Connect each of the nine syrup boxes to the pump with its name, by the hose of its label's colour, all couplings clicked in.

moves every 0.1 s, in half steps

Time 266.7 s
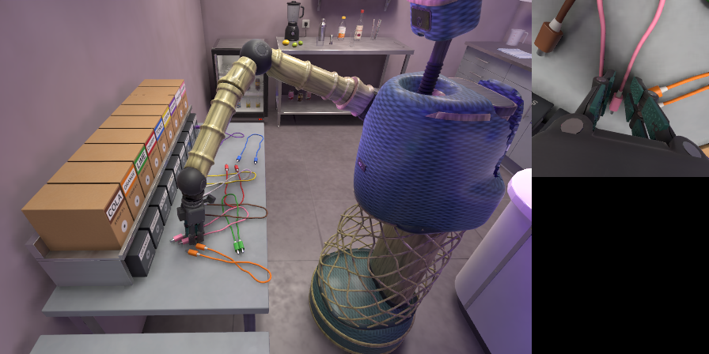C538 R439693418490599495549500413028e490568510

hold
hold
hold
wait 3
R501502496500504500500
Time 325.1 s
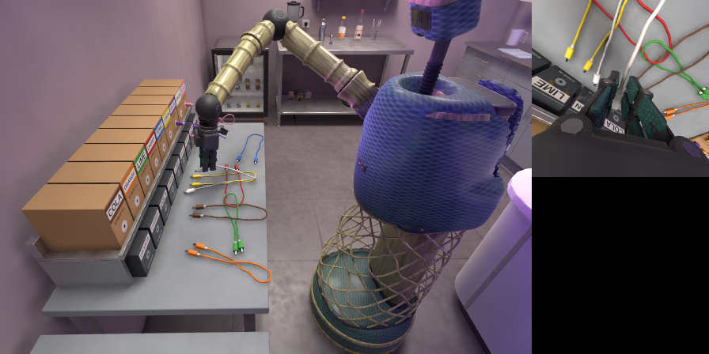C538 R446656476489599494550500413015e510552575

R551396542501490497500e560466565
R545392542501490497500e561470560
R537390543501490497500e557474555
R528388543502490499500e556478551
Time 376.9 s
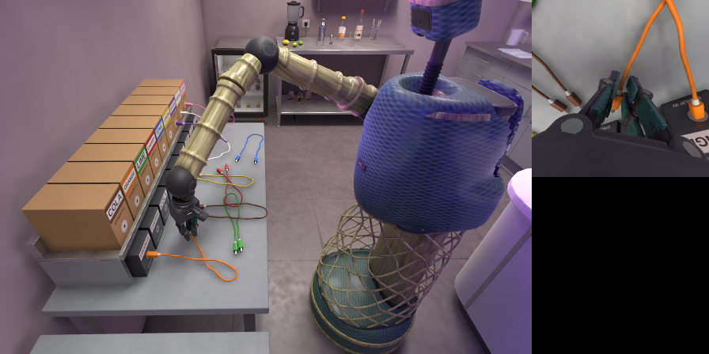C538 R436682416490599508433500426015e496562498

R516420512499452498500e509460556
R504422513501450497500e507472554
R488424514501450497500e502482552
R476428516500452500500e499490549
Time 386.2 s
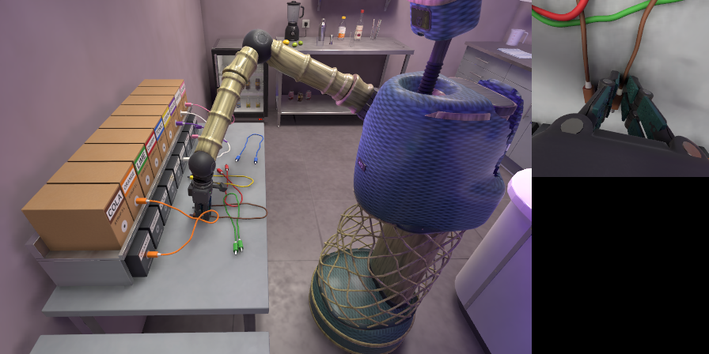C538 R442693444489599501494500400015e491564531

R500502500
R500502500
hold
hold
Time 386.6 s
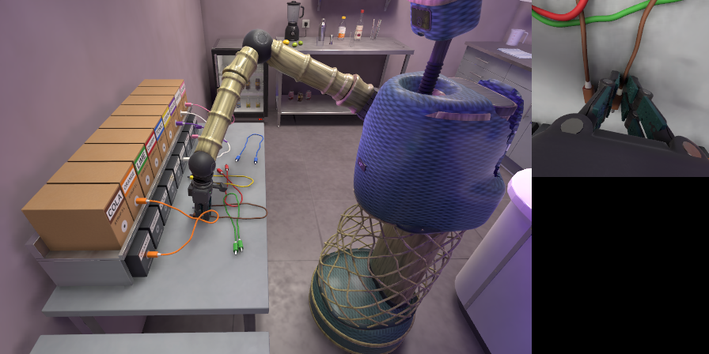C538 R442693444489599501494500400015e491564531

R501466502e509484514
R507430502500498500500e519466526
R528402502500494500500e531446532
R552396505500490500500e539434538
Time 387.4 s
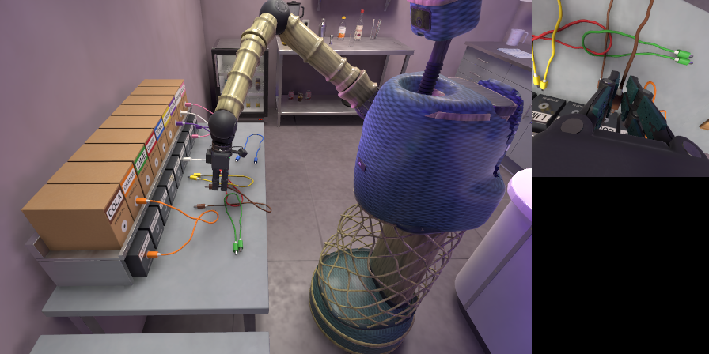C538 R463656447488599499506499400015e506542545

R573402512501488497500e550450545
R566398510501488497500e550456545
R556390510501488497500e548462546
R543386511501486497500e546466544
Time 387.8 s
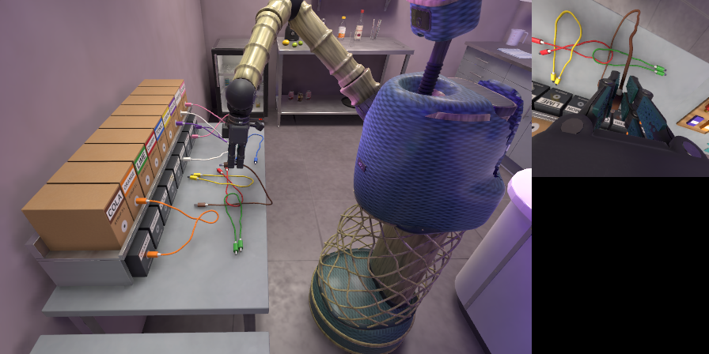C538 R476633449488599498515500401015e518532556

R532382509501486497500e544470540
R521380508500488500500e541476535
R513378508500488500500e536478528
R505376509502486499500e530480522
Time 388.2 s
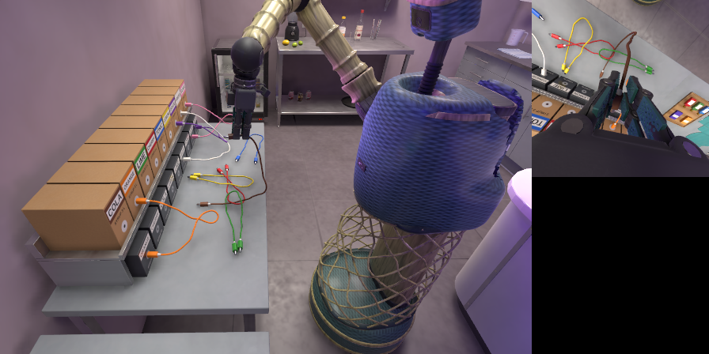C538 R480606452488599497525500403015e527526564

R498376507502486499500e526484515
R494378506501488497500e523484507
R492376507499488498500e522484503
R492378507500488500500e520484498
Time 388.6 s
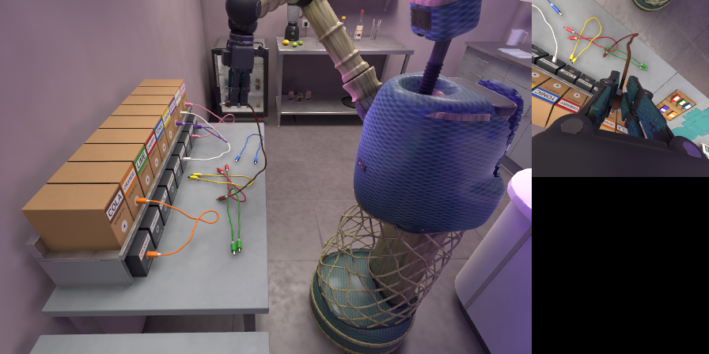C538 R479579453489599495535499406015e533522566

R494386506501490502500e517484493
R495396504500490500500e513484489
R494414502502492499500e510486486
R496436501502496499500
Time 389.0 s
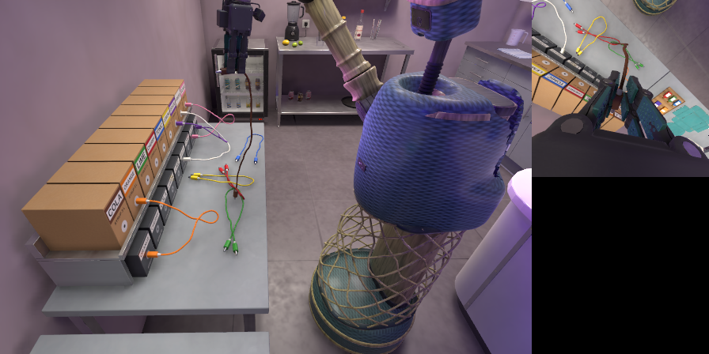C538 R478558454490599495541500409015e536519565

R498466501500498500500
R498488501
hold
R500500500
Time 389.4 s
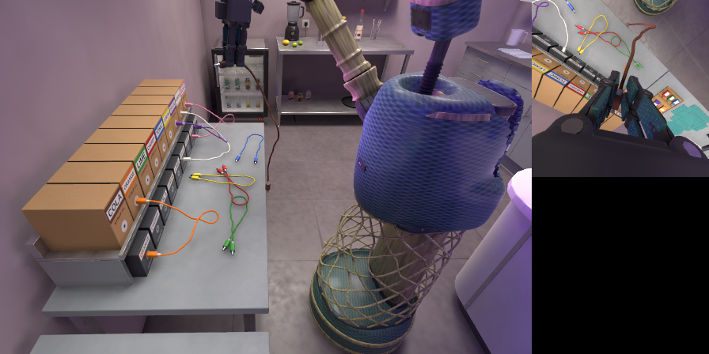C538 R477555455490599495541500409015e537518564

hold
hold
hold
hold
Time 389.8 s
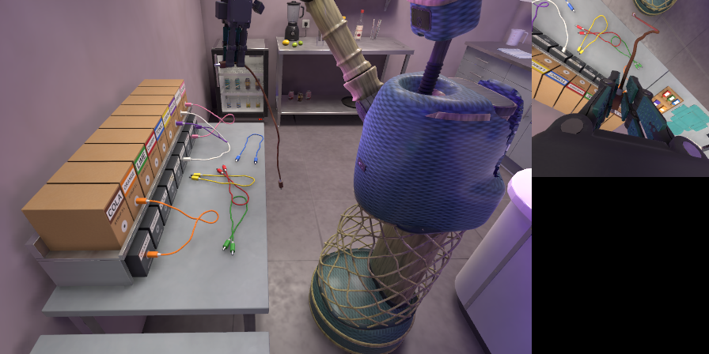C538 R477555454490599495541500409015e537518564

hold
hold
hold
hold
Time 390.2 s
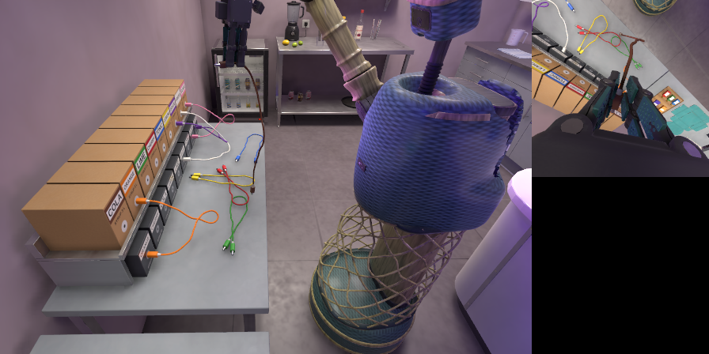C538 R477555454490599495541500409015e537518564

hold
hold
hold
hold
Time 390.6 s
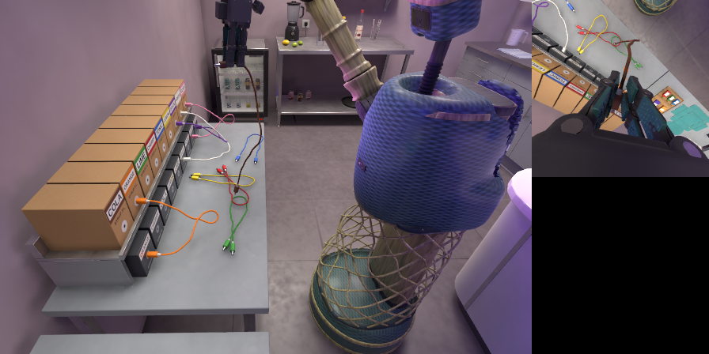C538 R477555454490599495541500409015e537518564

hold
hold
hold
hold
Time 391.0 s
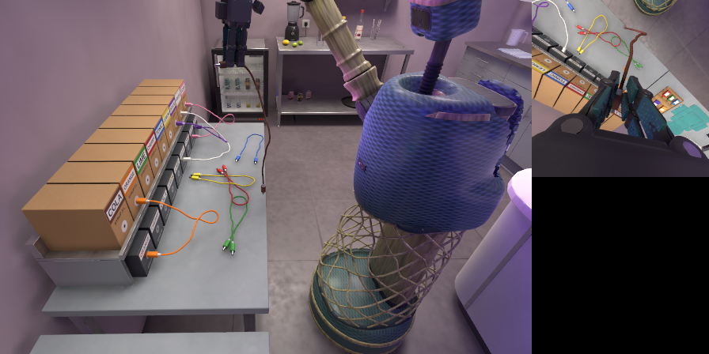C538 R477555454490599495541500409015e537518564

hold
hold
hold
hold
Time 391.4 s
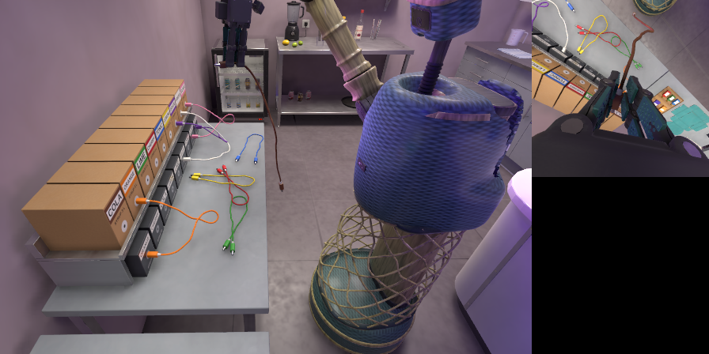C538 R477555454490599495541500409015e537518564

hold
R463500491
R424500480502502499500e465510457
R395502473502504499500e453516439
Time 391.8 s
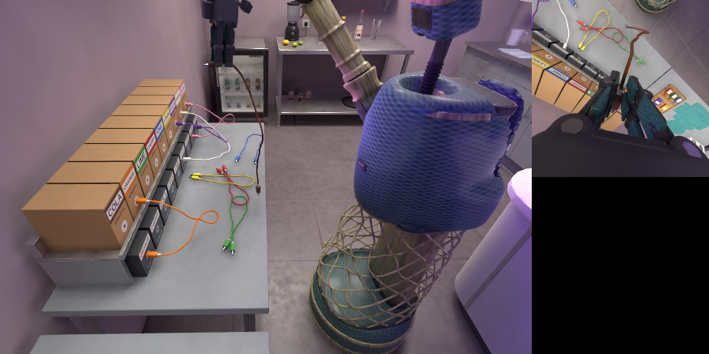C538 R466555452490599495540500409015e533519559

R381504469501506502500e450520428
R380502471499508503500e450524422
R380506471499510503500e449528418
R381526469501510502500e447536418
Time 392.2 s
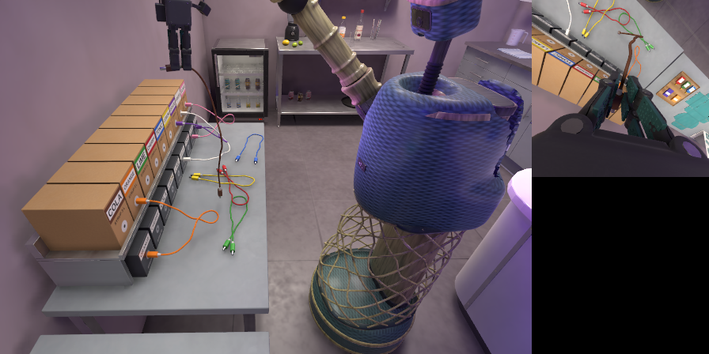C538 R440557446491599496535499406015e521525542

R390548470501510504500e450540428
R421580477501508504500e460540460
R458606488501508502500e470534497
R493618498499510503500e480524529
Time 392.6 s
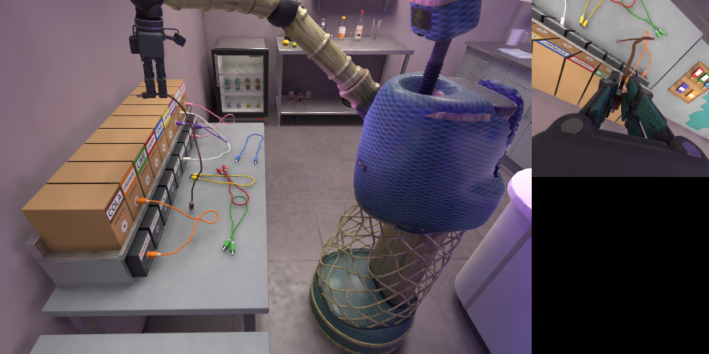C538 R425576442490599497528500404015e512534532

R516622505499510503500e489518545
R536622507498510501500e494514548
R545616509500510500500e498512547
R550614511500510500500e498510540
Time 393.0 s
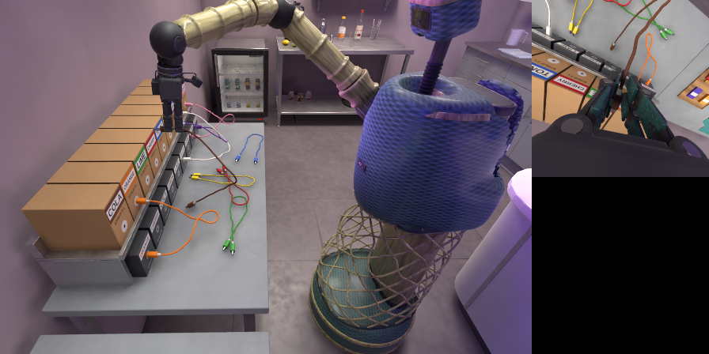C538 R433603443488599498521501402015e510537541

R551614515499510498500e499510536
R541616516499510498500e493516530
R524618516499510498500e483526518
R494620513499508498500e473536502
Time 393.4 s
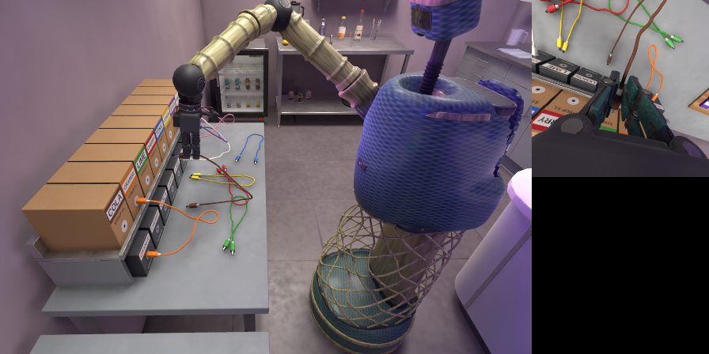C538 R440629447488599499513500401015e508540547

R471620509500508500500e465546490
R463620503500508500500e460552481
R466620500500510500500e461552475
R472620496501508502500e464552472
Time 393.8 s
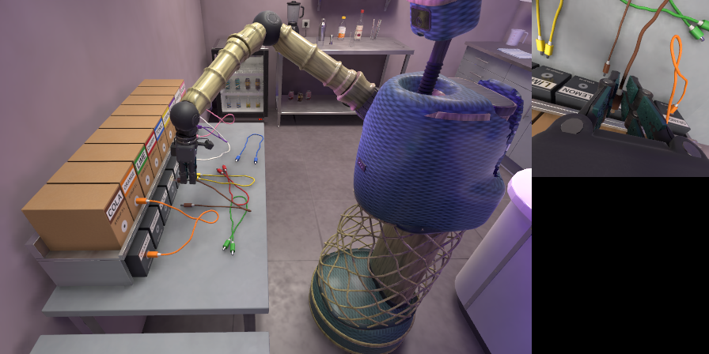C538 R432656448489599500506500400015e500552543

R475616493499506503500e465554469
R477602493499506503500e470550472
R481586493e475544474
R486564494500502500500e481536481
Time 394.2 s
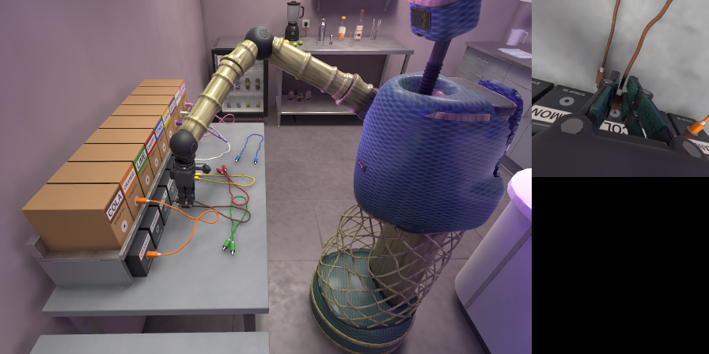C538 R428678447489599500503500400015e493563537

R491544497e486526488
R495522497e494512494
Re499502498
hold
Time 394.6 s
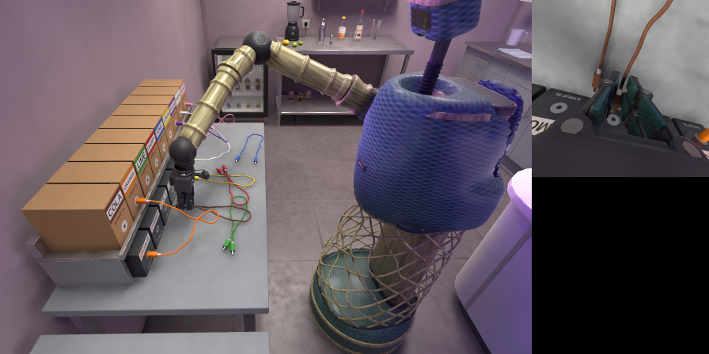C538 R427682446489599500503500400015e491567535

R502498499
hold
R499500498
R492500496
R487500494501500502500
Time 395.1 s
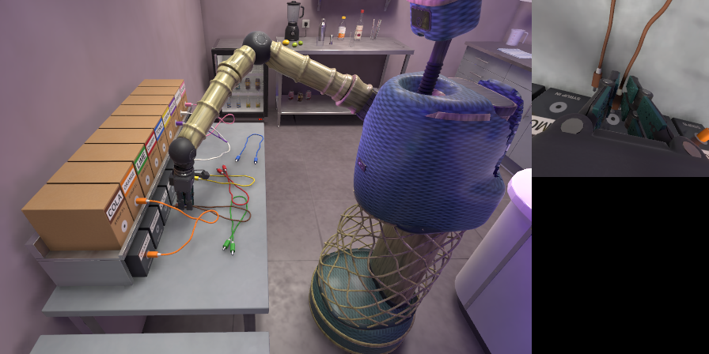C538 R426682446489599500503500400015e491567535

R485502492
R485502492
R488500495
R491498499
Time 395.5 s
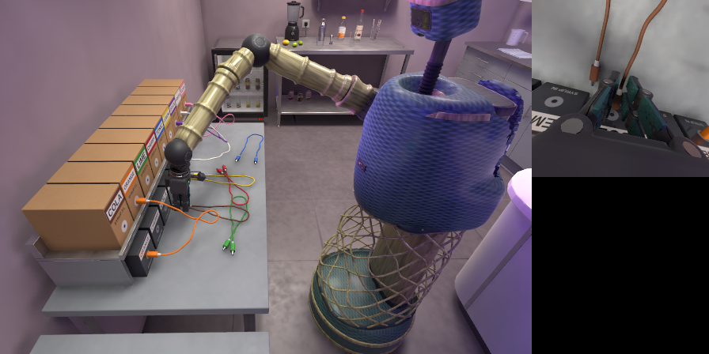C538 R423683445488599500503500400015e490568533

R496498499
R495498497
R493500498
R493500498
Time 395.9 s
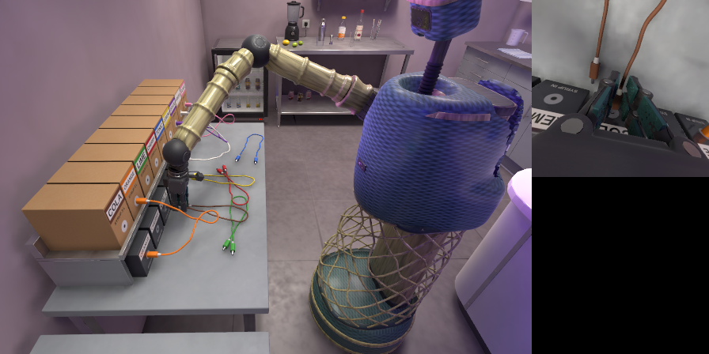C538 R422683444488599500503500400015e490569532

R492498501
R494498500
R494500500
R496500501e498506507
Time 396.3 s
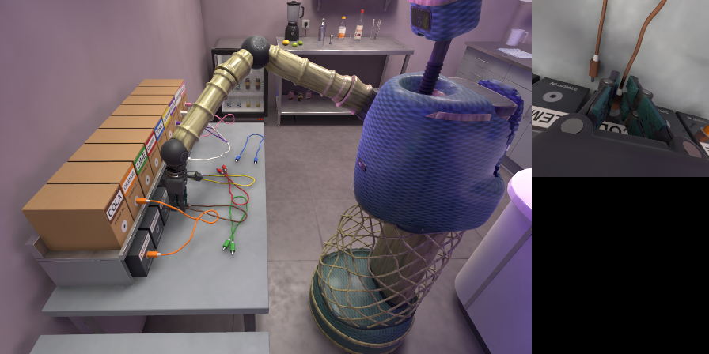C538 R420682444488599500503500400015e489569532

Re498506507
hold
hold
R492500501
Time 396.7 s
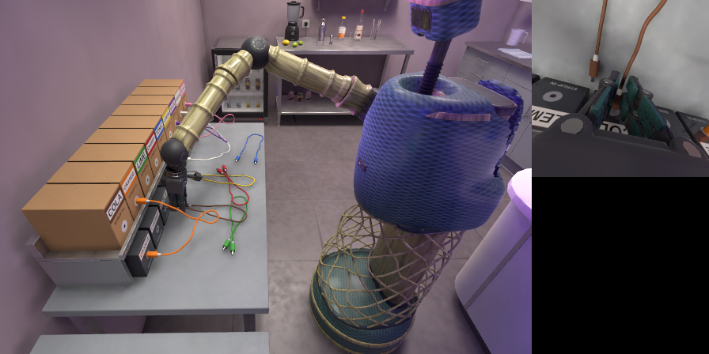C538 R420682444488599500503500400015e489570532

R484500501
R480500502
R480500502
R477500501
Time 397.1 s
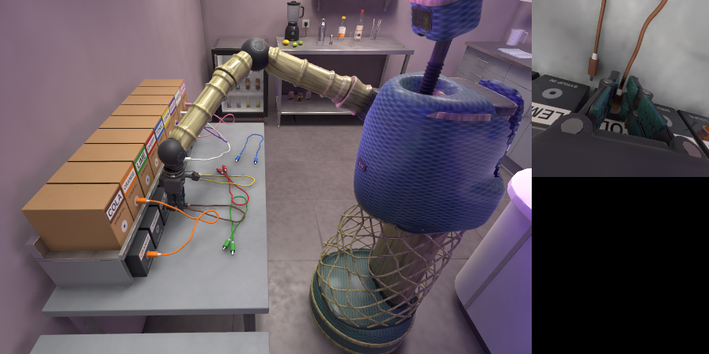C538 R418682444489599500503500400015e488572532

R475500502
hold
hold
R492500502
